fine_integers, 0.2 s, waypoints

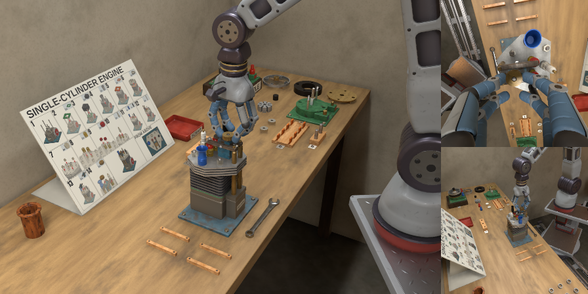R 673 -187 234, 0 0 -100, 77 -64 0, 24, tips 18 -20 147, 18 20 147, -18 16 146, -18 -17 146. Base. Camera 755 753 761, -5 -85 -52, -100 6 0
67309,-18664,23365,-28436,-13349,-12,2384,1794,-1975,14714,1842,2009,14693,-1842,1572,14560,-1842,-1687,14577,0,0,0

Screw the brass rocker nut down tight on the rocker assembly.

66838,-17898,23365,-30971,-5264,-13,884,1813,-1489,14585,1842,1683,14646,-1842,1672,14560,-1842,-1765,14616,1,5,3
